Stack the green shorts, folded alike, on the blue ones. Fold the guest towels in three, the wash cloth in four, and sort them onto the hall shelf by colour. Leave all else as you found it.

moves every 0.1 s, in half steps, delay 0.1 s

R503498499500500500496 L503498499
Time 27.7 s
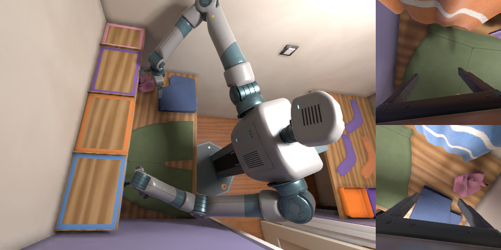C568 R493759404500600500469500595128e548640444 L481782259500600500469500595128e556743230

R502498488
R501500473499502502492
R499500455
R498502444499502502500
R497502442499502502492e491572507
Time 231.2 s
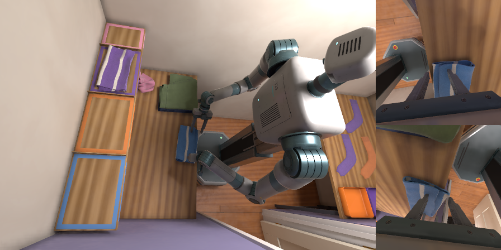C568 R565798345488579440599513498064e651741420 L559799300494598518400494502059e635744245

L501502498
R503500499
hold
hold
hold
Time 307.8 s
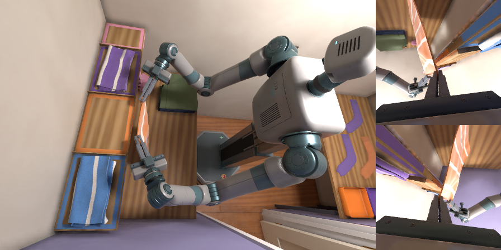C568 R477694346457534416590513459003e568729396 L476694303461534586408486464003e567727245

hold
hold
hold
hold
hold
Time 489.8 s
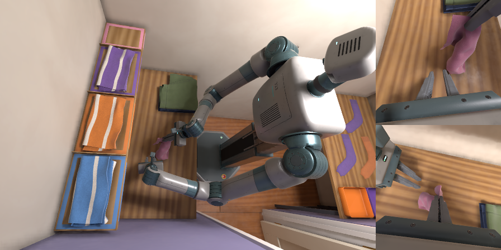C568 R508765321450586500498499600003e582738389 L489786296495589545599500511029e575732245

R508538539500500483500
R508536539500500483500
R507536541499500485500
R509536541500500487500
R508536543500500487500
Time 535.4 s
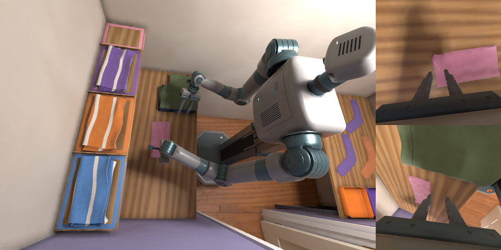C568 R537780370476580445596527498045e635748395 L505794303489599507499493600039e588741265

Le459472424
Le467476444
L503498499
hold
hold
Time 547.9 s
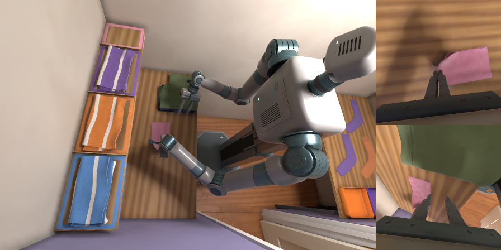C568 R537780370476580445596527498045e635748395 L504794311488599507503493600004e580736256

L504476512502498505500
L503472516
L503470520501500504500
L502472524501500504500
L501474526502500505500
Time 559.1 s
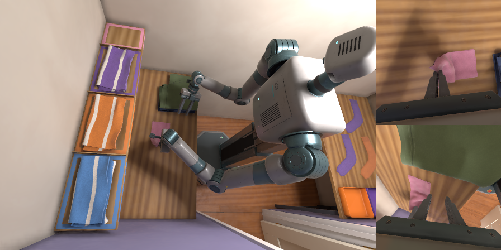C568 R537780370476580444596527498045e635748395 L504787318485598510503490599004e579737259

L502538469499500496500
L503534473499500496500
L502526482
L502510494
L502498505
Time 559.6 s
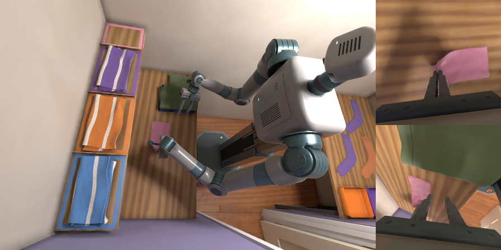C568 R537780370476580445596527498045e635748395 L504796311490599510502490599004e580737256

L501484515497500501500
L502478520
L502476524495500502500
L502478524
L502478524497500503500
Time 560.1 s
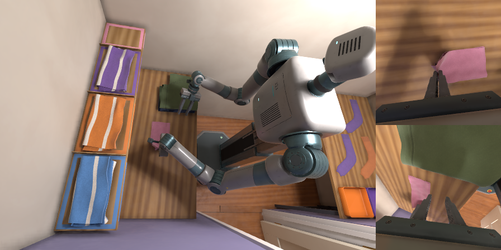C568 R537780370476580445596527498045e635748395 L504793314489599509502491600004e579737258

L501476526497500503500
L503478529497500503500
L503480529497500503500
L501482528497500503500
L501482528497500503500
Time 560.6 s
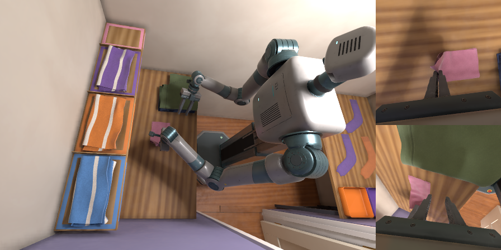C568 R537780370476580445596527498045e635748395 L504789320487599506503494600004e578736263

L503486529497500503500
L503490529497500503500
L504492531497500501500
L502494530496500501500
L502496530
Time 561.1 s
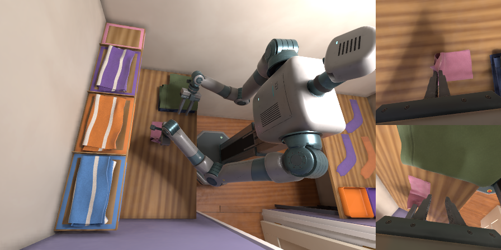C568 R537780370476580445596527498045e635748395 L504786326485599504503497600004e576736269

L502496530496500501500
L503496527
L503498520
hold
hold
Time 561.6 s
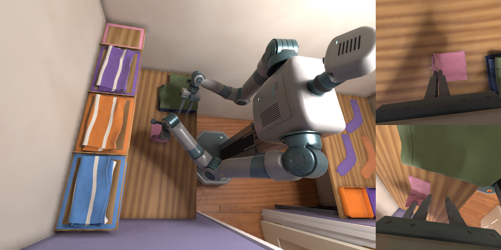C568 R537780371476580444596527498045e635748395 L504786333485599500502500600004e574735275

hold
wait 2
L501498504
L503498510497500501500
L503498516
L503500520496498501500
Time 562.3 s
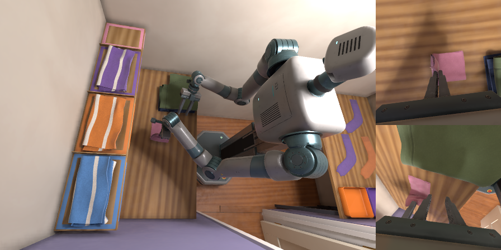C568 R537780371476580445596527498045e635748395 L504786335485599500503500600004e574735276

L500502523496498501500
L500502523496500501500
L501504522496500501500
L501504522
L503504520497500501500
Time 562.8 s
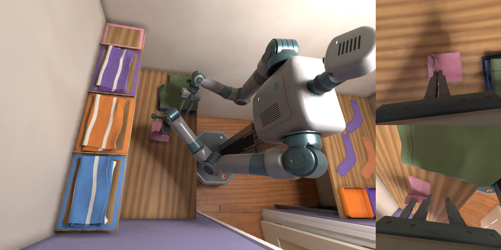C568 R537780371476580444596527498045e635748395 L504787340485599497502504600004e573733282

L502506520496500501500
L503506520
L503508520496500499500
L504510518496500499500
L502514520495500496500e485486524
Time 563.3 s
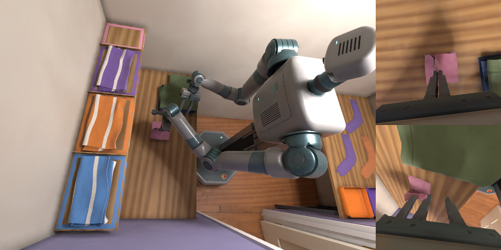C568 R537780371476580444596527498045e635748395 L504788345485599494502507600004e572732287

L502514520e485484524
L500514517496500499500e487486525
L501514515496500499500
L502516513496500499500
L502516513496500499500
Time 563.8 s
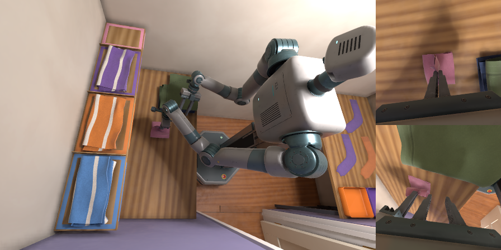C568 R537780371476580444596527498045e635748395 L504792349487599490502510599004e570729292

L502518511496500499500
L502518513
L500518511498500499500
L502516507498500499500
L502512505
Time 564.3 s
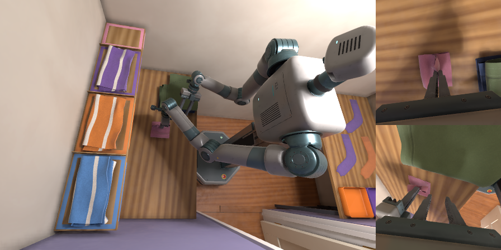C568 R537780371476580444596527498045e635748395 L504797352488599487502513599004e569727297

hold
L503502499500500500500
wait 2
L501498498
L500498500500500500508
L502498505503500499500
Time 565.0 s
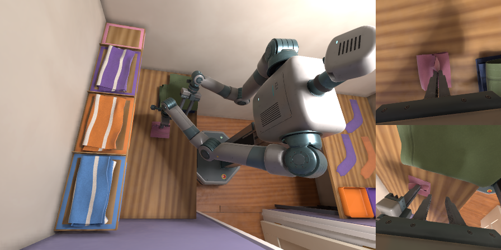C568 R537780371476580444596527498045e635748395 L504799353489598487502514599004e569727299

L505496510504500499513
L508496513504500499500
L508494513506500500500
L508494513506500500500e497500497
L506494513508500501500e494500492
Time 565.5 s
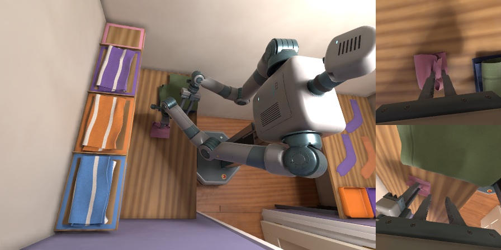C568 R537780371476580444596527498045e635748395 L505798356489599489502511599022e569727300

L505494515509500499500e494500492
L505494515509500499505
L505492517511500500500
L505486515510500501500
L503474510509500503500
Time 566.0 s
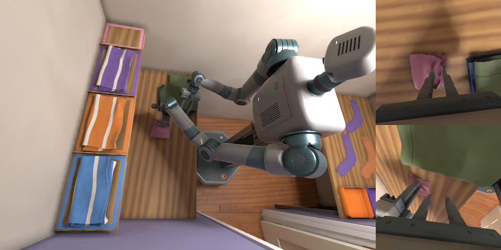C568 R537780371476580444596527498045e635748395 L506797359490599496502505600027e569728298

L501460503509500505500
L499448496511500506500
L499444485514500509500
L496448469512500508500
L491458452511500506500
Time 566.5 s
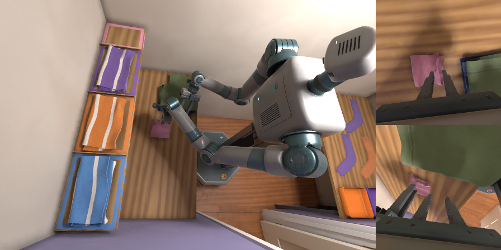C568 R537780371476580444596527498045e635748395 L505789360485599504502496600027e571730293

L487466434509500505500
L487474421509502505500
L486480412509502505500
L484484412507502505500
L484490414502510505500e501500420
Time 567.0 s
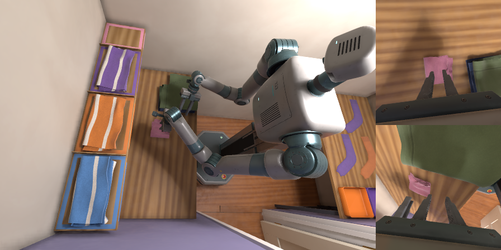C568 R537780371476580444596527498045e635748395 L503781346481597512503489599027e574734278

L489496418497518508500e497496418
L489500418495526509500
L491502418493528508500
L491500416492530510500
L493498417492530510500
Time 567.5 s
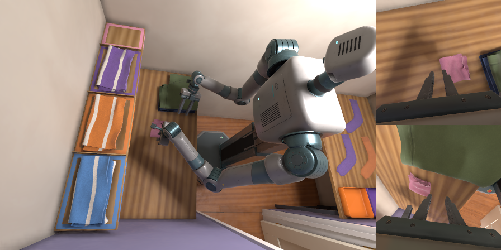C568 R537780371476580444596527498045e635748395 L500780327477596514518490598027e574734259

L494500415492530510500
L493498419493528508500
L494498432493524508500
L496498450494518506500
L500500470497510503500
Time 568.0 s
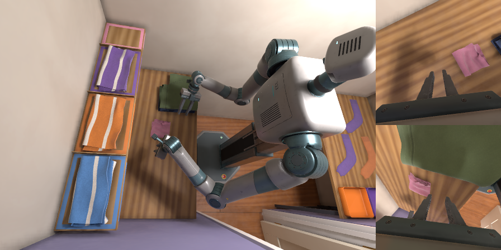C568 R537780370476580445596527498045e635748395 L497780308473595514540498592027e576731241

hold
hold
hold
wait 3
L499498502
hold
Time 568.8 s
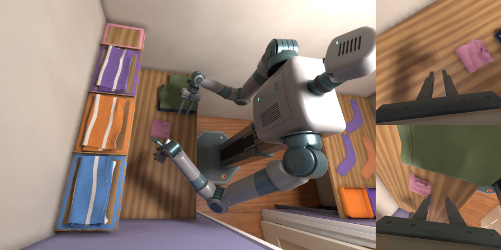C568 R537780370476580445596527498045e635748395 L497781305472595514544500590027e576730237

hold
hold
hold
Le512514519
Le528528542
L504498501e539538558
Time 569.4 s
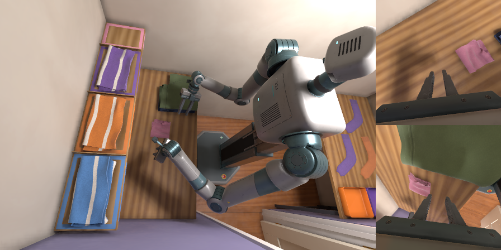C568 R537780370476580445596527498045e635748395 L497781305472595514544500590027e577730238

Le539536565
Le537534568
Le536530572
Le527522556
hold
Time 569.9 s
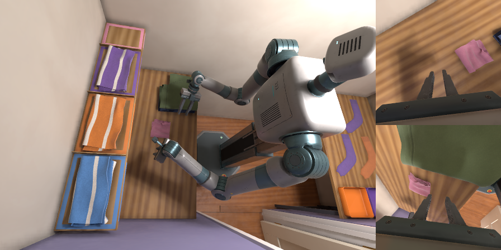C568 R537780370476580445596527498045e635748395 L497780305473595514544499590027e585738253

hold
L501498498
hold
hold
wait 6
Re502498524
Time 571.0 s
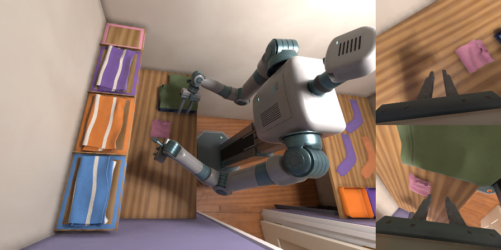C568 R537780370476580445596527498045e635748395 L497781305472595514544500590027e587740256

Re504498537
hold
hold
hold
hold
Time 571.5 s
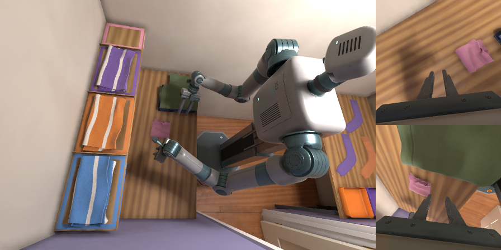C568 R537780371476580445596527498045e636747400 L497781305472595514544500590027e587740256

R496500492504500499500 L498500495500502500505
R488502485509502499500 L493500491500506500506
R477504475515504499500 L484500484500508500500
R468508470520506497503 L480502478500510500505
R465510466525506496500 L479502476500512500500
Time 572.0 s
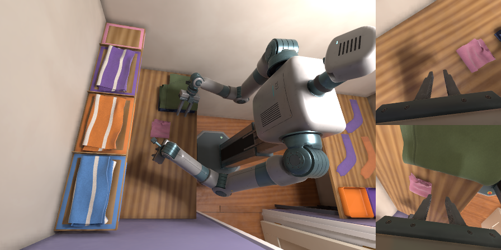C568 R535780368476582449596527498045e633748398 L496781304473595514546500589033e586739255

R467512467525506496496 L481502476498512499505
R469512468525506496500 L481502476498512499500
R471512468525506496500 L481500481500512500504
R470512470525506496500 L485502482500512500500
R470514470525506496500 L485500482500512500504
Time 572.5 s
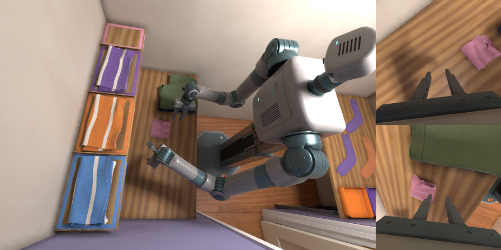C568 R527784360478592468597523498043e624748390 L490782298475595517555500583047e582736250

R472516471525506494500 L486500480498510499500
R474518472526506492503 L485500482498510499504
R476520472525504490500 L488502485498508499500
R476524472525504490496 L489502488501508498503
R476526472525504490500 L489500488500508500500
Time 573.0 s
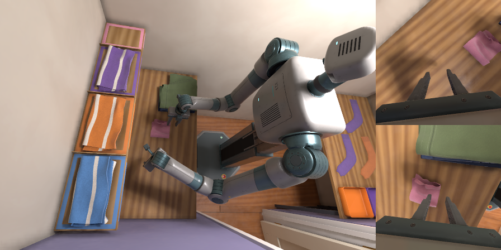C568 R521788354482597486598518498046e613747381 L487783294477596517561500579055e578734247

R476528470524504492500 L489498488498508499500
R481524476520504492500e450486480 L493498491498508499500
R486518485515502495500e457488495 L496496494
R494510494510502497500e471492503 L499496497
L502496501500502500505
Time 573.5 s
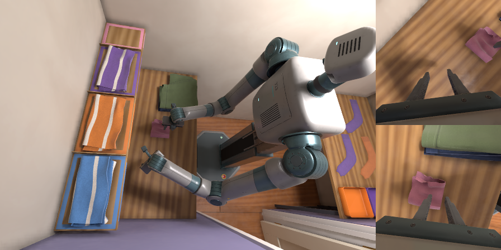C568 R515794348489599504599511498042e602744375 L484783292479596518566500575058e576732245

hold
L502498501500500500497
hold
hold
hold
R501498503
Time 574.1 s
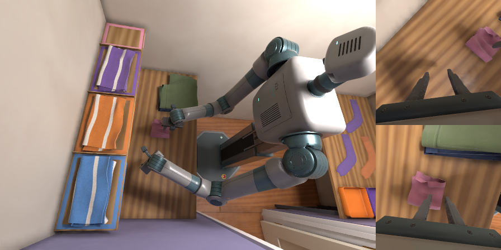C568 R515795348489599506599511498042e601743375 L484783291479596518566500575060e575732245

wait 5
R501498503
hold
hold
R501502503
R501508503
R503516503
R504520506500498500500
